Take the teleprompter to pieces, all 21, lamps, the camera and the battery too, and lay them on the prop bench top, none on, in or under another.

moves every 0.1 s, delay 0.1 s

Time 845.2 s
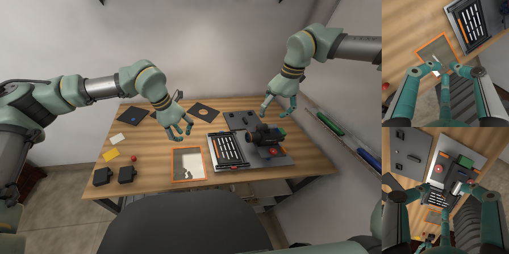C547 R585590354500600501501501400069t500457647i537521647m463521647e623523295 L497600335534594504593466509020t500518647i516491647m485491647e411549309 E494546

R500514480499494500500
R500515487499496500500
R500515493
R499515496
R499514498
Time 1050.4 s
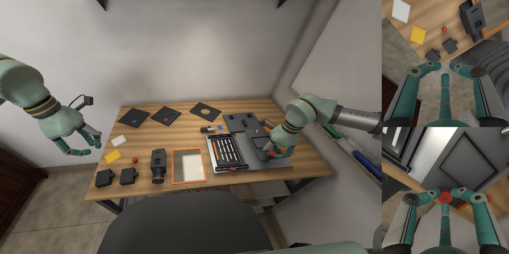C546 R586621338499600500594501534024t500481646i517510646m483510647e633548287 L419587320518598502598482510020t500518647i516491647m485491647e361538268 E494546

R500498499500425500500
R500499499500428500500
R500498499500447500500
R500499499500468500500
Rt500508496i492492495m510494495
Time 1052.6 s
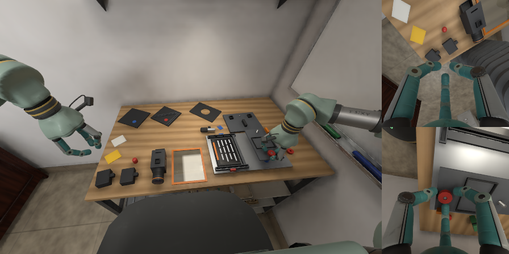C546 R586622338500600499524501597037t500473647i523513646m477513647e632546287 L419587320518598502598482510020t500518647i516491647m485491647e361538268 E494546

R501499498500544500500
R501499499500562500500
R501499499501571500500
R500499499500574500500
R500498499500575500500
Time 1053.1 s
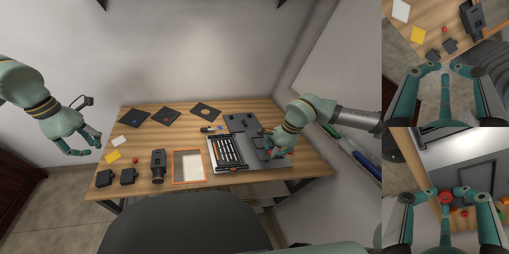C546 R586622338499600499571501571037t500473647i523513646m477513647e633548287 L419587320518598502598482510020t500518647i516491647m485491647e361538268 E494546

R499498499500575500500
R500498499500575500500
R500499499500575500500
R500499500500575500500
R500499499500576500500
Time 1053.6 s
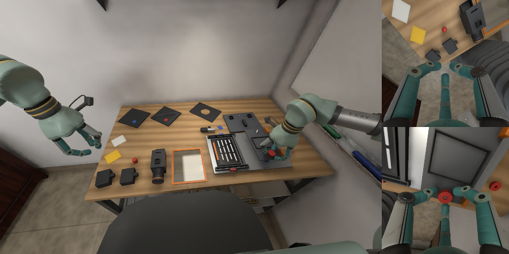C546 R586622338499600500598501479037t500473647i523513646m477513647e633550286 L419587320518598502598482510020t500518647i516491647m485491647e361538268 E494546

R500499499500576500500
R500499499500576500500
R500499499500575500500
R500499499500575500500
R500499500500575500500
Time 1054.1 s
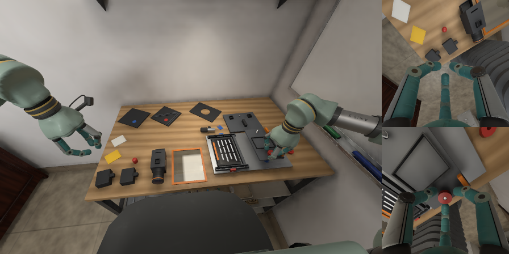C546 R586622337499600501534501406037t500473647i523513646m477513647e633553286 L419587320518598502598482510020t500518647i516491647m485491647e361538268 E494546

R500498499500575500500
R499498499500575500500
R499498499500575500500
R499498499500576500500
R500498499500576500500
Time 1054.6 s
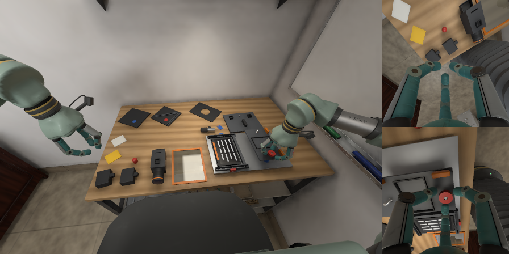C546 R586622337500600501439501421037t500473647i523513646m477513647e633556285 L419587320518598502598482510020t500518647i516491647m485491647e361538268 E494546

R499499498500576500500
R499499498500575500500
R499499499500575500500e499497503
R500499499500575500500
R501499499500572500500
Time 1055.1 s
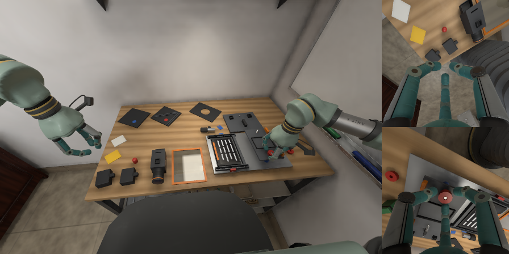C546 R585622337501600500400501510037t500473647i523513646m477513647e633559285 L419587320518598502598482510020t500518647i516491647m485491647e361538268 E494546

R501499499500553500500
R500499499500531501500
R500499499
hold
R500499499500501500500
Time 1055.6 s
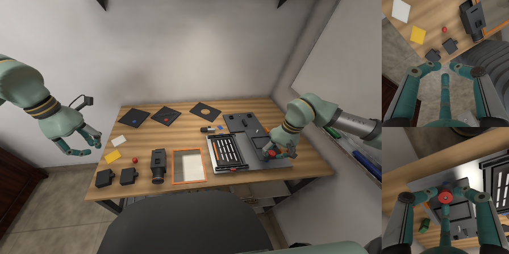C546 R585621338500600500427500569037t500473647i523513646m477513647e633558285 L419587320518598502598482510020t500518647i516491647m485491647e361538268 E494546

hold
Rt500504500i497498500m504498500
Rt500505500i496498500m505497500
Rt500505500
Rt500505500i496498500m505497500
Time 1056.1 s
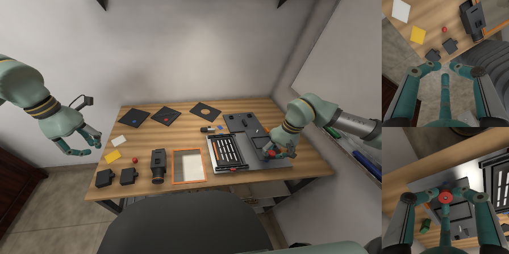C546 R585621338500600500428500569030t500477647i520512646m480511647e633558285 L419587320518598502598482510020t500518647i516491647m485491647e361538268 E494546

Rt500505500i496498500m505497500
Rt500500499i499499500m502499500
Rt500504498i496498498m505497497
Rt500508496i491495495m510494494
Rt500510496i490494495m511494494
Rt500508497i492496497m508495496
hold
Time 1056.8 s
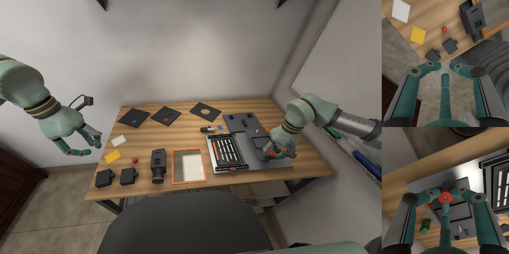C546 R585621338500600500428500569024t500480646i518510646m483510646e633558285 L419587320518598502598482510020t500518647i516491647m485491647e361538268 E494546

hold
Ri492496496
hold
R500498499500497500500
R500498499500478500500i492495496m509494495
R500498499500456500500
R500498499500438500500t500508497m510494495
R500497499501429500500
R499498499501426500500i491494496m511494495
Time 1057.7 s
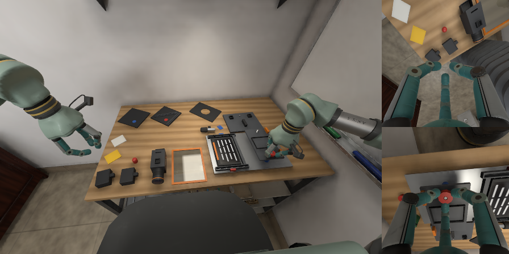C546 R585621338500600499409500541024t500480646i518510646m483509646e633557285 L419587320518598502598482510020t500518647i516491647m485491647e361538268 E494546

R499498499501425500500t500509496i490493495m512494494
R499498499500425500500t500510496i489493495m513493494
R500499499500425500500
R500499499500424500500
R500499499500424500500
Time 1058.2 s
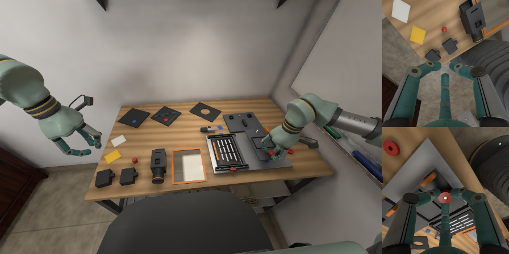C546 R585621337500600500416500446024t500480646i518510646m483509646e633556286 L419587320518598502598482510020t500518647i516491647m485491647e361538268 E494546

R500498499501424500500
R500499499501425500500
R500499499501425500500
R500499499500425499500
R500499499500424499500
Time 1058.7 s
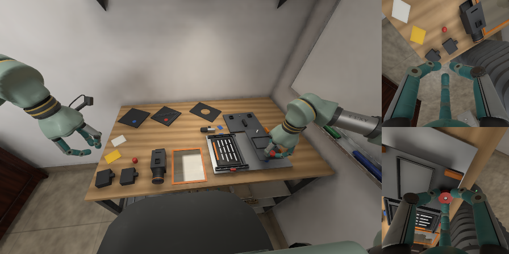C546 R586621337499600501501501400024t500480646i517510646m483510647e633554286 L419587320518598502598482510020t500518647i516491647m485491647e361538268 E494546

R500499499500424500500
R500499499500424500500
R500499499500425500500
R500499499501425500500
R500499499500425500500
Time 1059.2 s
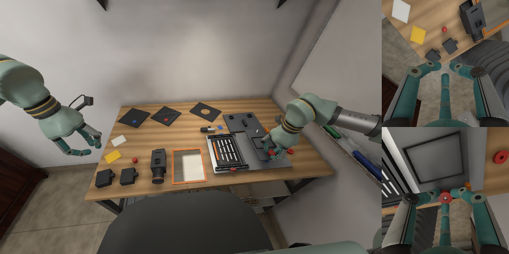C546 R586621338499600500585501447024t500480646i517510646m483509647e633552286 L419587320518598502598482510020t500518647i516491647m485491647e361538268 E494546

R500499499500424500500
R500499499500424500500
R500499499500424500500
R500499499500425500500
R500499499500425500500
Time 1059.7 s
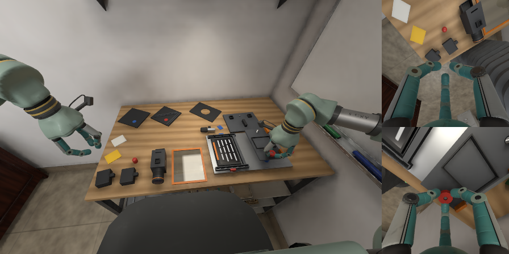C546 R586621338499600500590501544024t500480646i517510646m483509647e633550287 L419587320518598502598482510020t500518647i516491647m485491647e361538268 E494546

R500499499500428500500
R500497499500447500500
R500496499500468500500
hold
hold
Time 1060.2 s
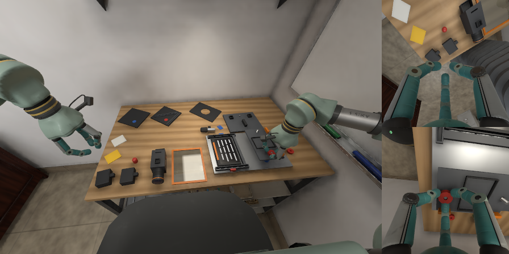C546 R586621338500600499528501596024t500480646i517510646m483510647e633549287 L419587320518598502598482510020t500518647i516491647m485491647e361538268 E494546

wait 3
R500498499t500505498i495497498m507496497
Rt500501500i499500500m501500500
R501499499t500499500i501501500m499501500
R500499499501504500500t500497500i502501500m498501500
R500499499500523500500t500496499i503502499m497502499
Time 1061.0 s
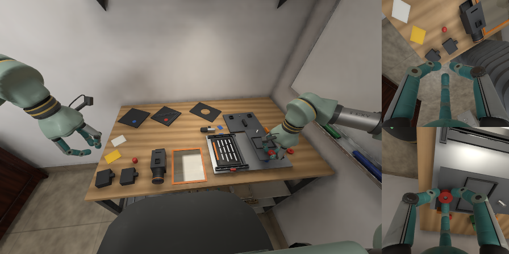C546 R586621338500600499524501597027t500478647i519511647m482510647e633549287 L419587320518598502598482510020t500518647i516491647m485491647e361538268 E494546

R500499499500544500500t500495500i505503500m495503500
R500499500500562500500i503502500
R500499500500571500500t500498500
R500499499500574500500m499501500
R500499498500575500500
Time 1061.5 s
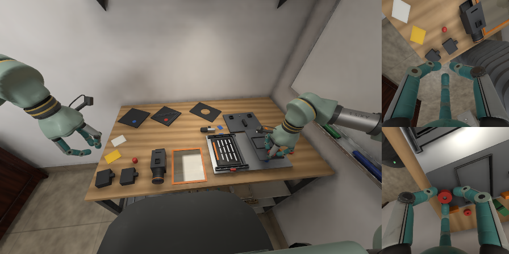C546 R586621338500600500577501563037t500473647i523513646m477513647e633550287 L419587320518598502598482510020t500518647i516491647m485491647e361538268 E494546

R500499498500575500500
R500499499500575500500
R500499499500575500500
R500499499501575500500
R500498499500576500500
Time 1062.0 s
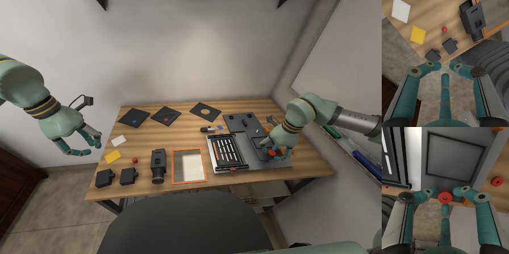C546 R586621338499600500595501469038t500473647i523513646m477514647e633553286 L419587320518598502598482510020t500518647i516491647m485491647e361538268 E494546

R500498498500576500500
R500498499500576500500
R500499499500575500500
R500499499500575500500
R500499499500575500500
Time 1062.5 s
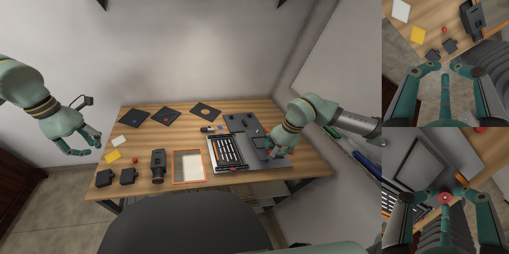C546 R586621337500600501524501403038t500473647i523513646m477514647e633556285 L419587320518598502598482510020t500518647i516491647m485491647e361538268 E494546

R500499499500575500500
R499500498500575500500e499501502
R499500498500575500500
R499499499500576500500
R500498499500576500500
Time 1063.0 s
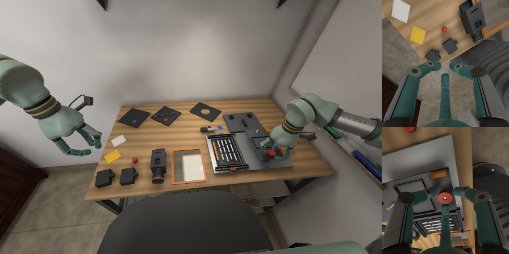C546 R586621337500600501431501427038t500473647i523513646m477514647e633557285 L419587320518598502598482510020t500518647i516491647m485491647e361538268 E494546

R500498500500576500500
R500498500500575500500
R500499500500575500500
R500499499500575500500
R500499499500572500500
